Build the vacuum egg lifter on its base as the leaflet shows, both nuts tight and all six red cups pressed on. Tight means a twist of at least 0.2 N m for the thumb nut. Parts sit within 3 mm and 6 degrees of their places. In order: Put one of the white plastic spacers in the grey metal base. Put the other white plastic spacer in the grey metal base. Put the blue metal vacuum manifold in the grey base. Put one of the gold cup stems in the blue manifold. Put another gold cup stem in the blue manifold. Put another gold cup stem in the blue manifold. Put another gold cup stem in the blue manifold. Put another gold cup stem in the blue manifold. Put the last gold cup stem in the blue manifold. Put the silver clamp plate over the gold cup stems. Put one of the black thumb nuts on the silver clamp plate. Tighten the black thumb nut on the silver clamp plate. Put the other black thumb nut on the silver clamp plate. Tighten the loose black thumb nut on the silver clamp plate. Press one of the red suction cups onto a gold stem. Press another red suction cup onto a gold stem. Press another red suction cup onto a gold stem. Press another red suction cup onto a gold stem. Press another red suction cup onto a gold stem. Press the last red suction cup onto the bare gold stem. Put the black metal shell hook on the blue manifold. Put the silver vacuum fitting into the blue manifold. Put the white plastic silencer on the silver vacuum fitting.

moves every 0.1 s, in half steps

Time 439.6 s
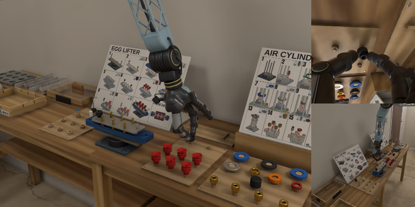C521 R529637530531595498553485584017t500478676i530608669m500518677r470609669e463465521

R500504500
R500504500
R500504500
R500504500
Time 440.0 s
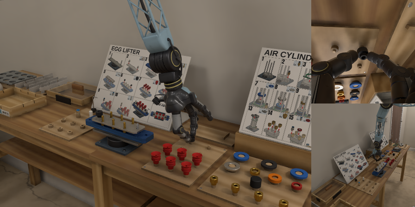C521 R529638530531595498553485584017t500478676i530608669m500518677r470609669e463466521

R500504500
hold
hold
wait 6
Ri500501500m500498500
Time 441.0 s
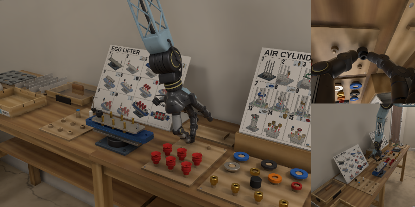C521 R529638530531595498553485584017t500477676i530608669m500518677r470609669e463466521

Rt500501500i500501500m500499500
Rt500499500i500499500m500501500
hold
Rt500498500m500501500
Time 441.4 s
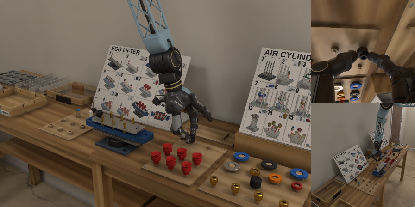C521 R529638530531595498553485584019t500477676i530608669m500519677r470609669e463466521

Rt500498500m500502500
Rt500495500i500501500m500505500
Rt500495500i500507496m500507500r500507495
Ri500510494r500511492
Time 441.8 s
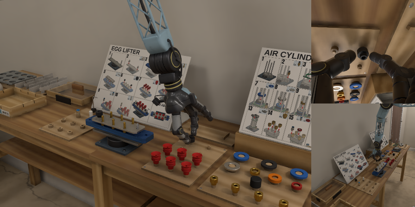C521 R529638530531595498553485584029t500472676i530612667m500524677r470612667e463466521

Ri500511492m500503501r500512491
R500500500i500509493r500509493
R500502500499502501500i500506495
R501504501497502503500i500504497m500501500r500503497
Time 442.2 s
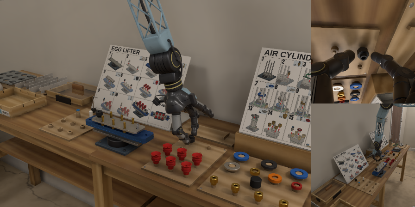C521 R529639531531595497553485583032t500471676i530623658m500526678r470623658e463466521

R503506500494504505500i500502498
R504510499493506507500
R506510500491508508500i500501499r500501499
R503510500493506507500i500504496
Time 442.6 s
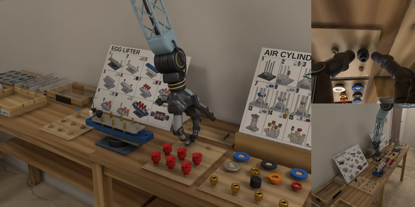C521 R530641531526596490558493581033t500471676i530622660m500527678r470624657e465469520

R501506501496504504500i500504496
R501502501497504503500
Ri500504496
hold
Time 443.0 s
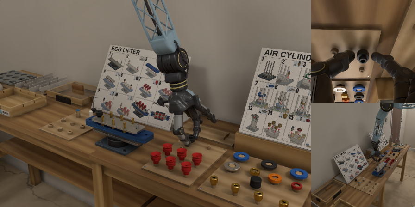C521 R530641531524596488559495580033t500471676i530622660m500527678r470624657e465471520

hold
Rt500501500i500503497
Rt500504499i500502498m500495499r500499502
Rt500501500i500503497m500499500r500501500
Rt500504500m500497500
Rt500504500m500496500
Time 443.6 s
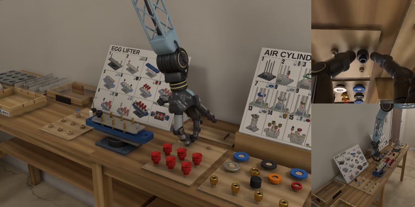C521 R530641531524596488559495580029t500473676i530621660m500525678r470625657e465471520

Rt500505500
Rt500505500m500496500
Rt500501500m500498500
Rt500503499i500502498m500494498r500499501
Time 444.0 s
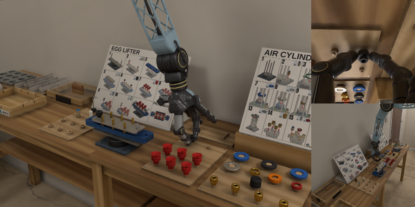C521 R530641531524596488559495580023t500476676i530621660m500523678r470624658e465471520

Rt500506497i500497502m500489496r500494505
Ri500493505m500490496r500490508
Rt500507498i500493505m500490497
Ri500496503r500492506
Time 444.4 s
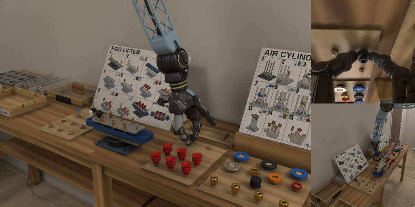C521 R530641531524596488559495580021t500477675i530608670m500521677r470615665e465471520

Rr500492505
Ri500501499r500492505
R500498500r500492505
R500494500r500492505
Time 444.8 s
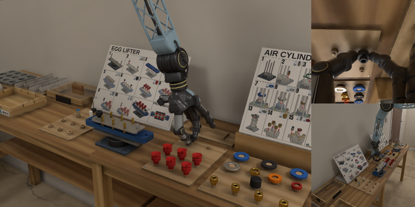C521 R530641531524596488559495580021t500477676i530604673m500521678r470605672e465471520

R501490501
R501484501
R500478500
R496474498501500501500
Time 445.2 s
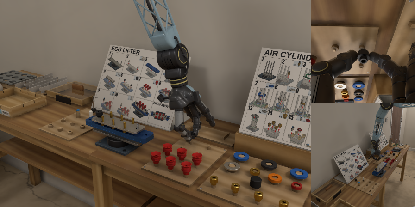C521 R530637531524596488559495580021t500477676i530603673m500521678r470600675e465468520

R493476496503500506500
R489478491508500512500
R484484485511500517500
R482484487515500522500
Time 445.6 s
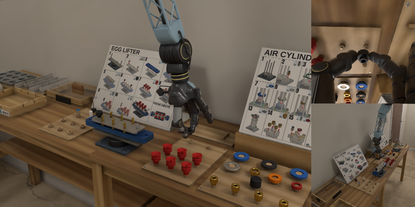C521 R527633529515599494560496580021t500477676i530603673m500521678r470600675e473460513

R479484487518500525500
R479484487519500526500
R477486484520500528500e589482387
R478484485520500528500
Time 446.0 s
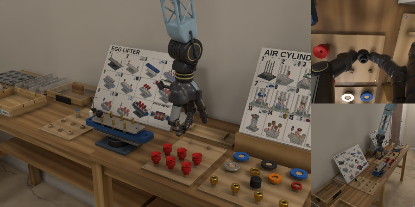C521 R522630526498600507560496580021t500477676i530603673m500521678r470600675e491454493

R477484484520500528500
R477486484520500528500
R477486484520500528500
R477484484520500528500
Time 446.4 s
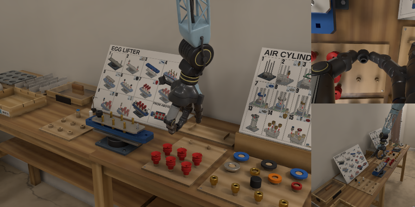C521 R516627524479596520561496580021t500477676i530603673m500521678r470600675e505455470

R477484484520500528500
R477486484520500528500
R477486484520500528500
R475486485522500526500
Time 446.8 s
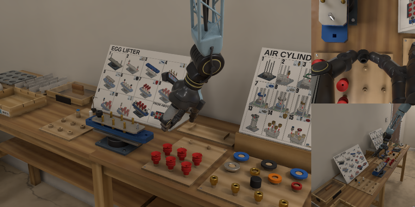C521 R511623521462587533561497579021t500477676i530603673m500521678r470600675e513462448

R475488485520500525500
R475488485519500526500
R476488486520500528500
R474488486520500528500
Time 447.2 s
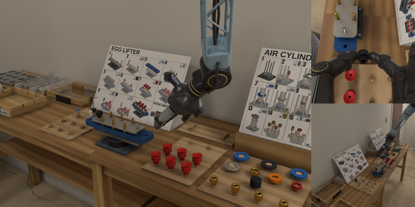C521 R505620518448573544561497579021t500477676i530603673m500521678r470600675e516472430

R475486485519502526500
R475488485519500526500
R475498485519500526500
R475510485519500526500
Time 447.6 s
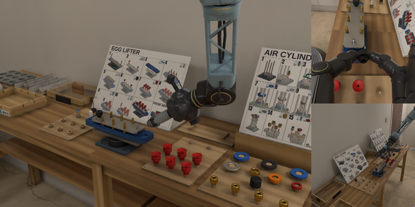C521 R500618515436556552562497579020t500477676i530603673m500521678r470600675e516484418

R474520486518500525500
R476522489516500523500
R478522491513500520500
R483522491511502517500
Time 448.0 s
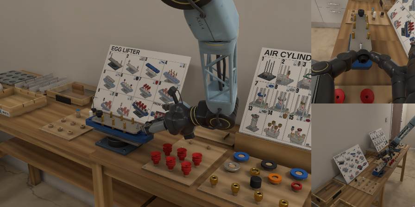C521 R495622513428540557562498578020t500477676i530603673m500521678r470600675e513500413

R485518492509502513500
R487514495508500512500
R490510498507500510500
R493508498
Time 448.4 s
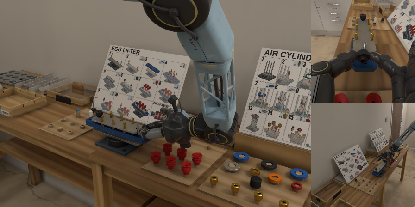C521 R493624512426530560563499578020t500477676i530603673m500521678r470600675e510509412

R494506497503500503500
hold
hold
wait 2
R500500500
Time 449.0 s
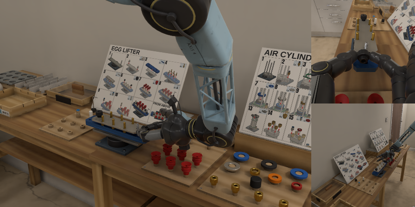C521 R492625512426529560563499578020t500477676i530603673m500521678r470600675e509511411

R499504499
R497506497
R499508496
R500506497
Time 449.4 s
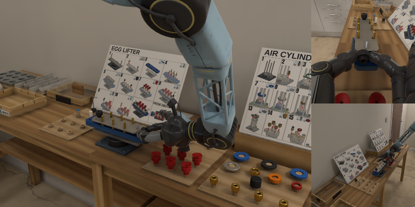C521 R492626511426529560563499578020t500477676i530603673m500521678r470600675e509512411

R499506499
R500504500
R500504500
hold
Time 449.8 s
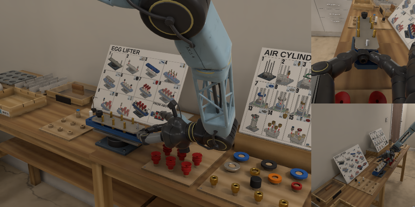C521 R492627511426529560563499578020t500477676i530603673m500521678r470600675e508513412

R499502501
R499502501
R497504500e501498507
Rt500505498m500491497
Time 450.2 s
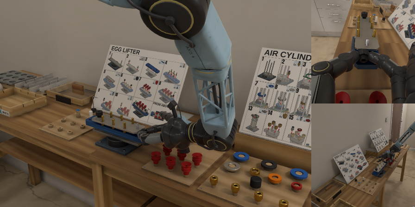C521 R492627511426529560563499578016t500481675i530603673m500520677r470600675e508513412

R500500500t500504499e499502496
hold
Rm500493498
R499500501t500504499
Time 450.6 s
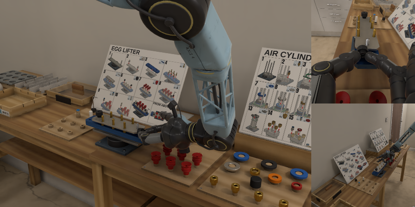C521 R492627511426529560563499578008t500482674i530603673m500514676r470600675e508513412

Rm500495499
Rt500503499
Rm500495499
Rt500503500
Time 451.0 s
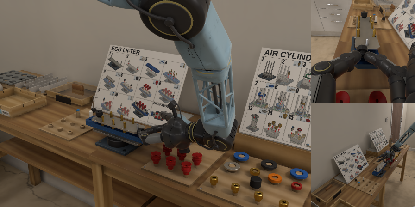C521 R492627511426529560563499578005t500484674i530603673m500512676r470600675e508513412

R497500500t500501500i500504498m500498499r500502499
Rt500499500i500502499m500501500
R494500503t500498500i500502499m500502500r500503498
Rt500498500i500502499m500502500r500503498
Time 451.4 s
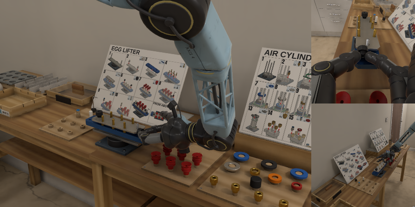C521 R492627511426529560563499578008t500483674i530606672m500514676r470602673e508513412

Rt500497500m500502500
Rt500497500m500503500
Rt500493501i500505497m500507501r500506497
Rt500489501i500510493m500511501r500513491
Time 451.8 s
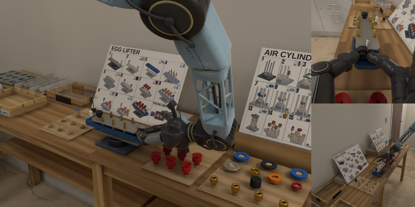C521 R492627511426529560563499578018t500478675i530609669m500519676r470608670e508513412

Ri500508494m500510501r500512491
Rt500494501m500507501r500511491
Rt500497501i500505496r500512491
Rr500510492
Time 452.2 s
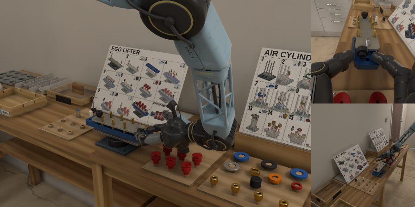C521 R492627511426529560563499578034t500470676i530614666m500528678r470620661e508513412

R500498500i500505496
R500494500i500505496r500503497
Ri500505496
Ri500505496r500502498
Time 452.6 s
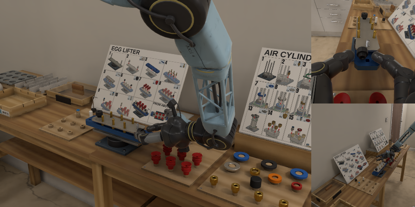C521 R492627511426529560563499578035t500470676i530619662m500528678r470621660e508512412

Ri500505495r500504496
Ri500505496
Ri500505496
R500498500499500499500
R500498500496500496500i500502498
